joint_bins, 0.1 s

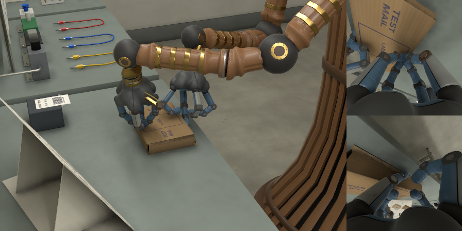R joints 21 7 -45 105 17 -88 -65, 603 17 17, 23 33 -91, -7 94 33, 13, tips 0 1 178, 34 0 132, 0 34 132, -34 0 132. L joints 11 45 -45 60 47 -95 -82, 762 31 57, -14 -26 -96, 33 90 -29, 4, tips 0 10 176, 10 -1 177, 0 -13 177, -10 -1 177. Torso joints 463. Base. Camera 1083 1423 847, -26 -84 -47, -95 32 -4

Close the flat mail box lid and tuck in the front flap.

127 131 128 126 132 126 130 21 128 128 128 128 128 128 128 128 128 128 128 128 128 128 128 128 128 128 128 0 128 128 128 128 128 128 128 128 128 128 128 128 128 128 128 128
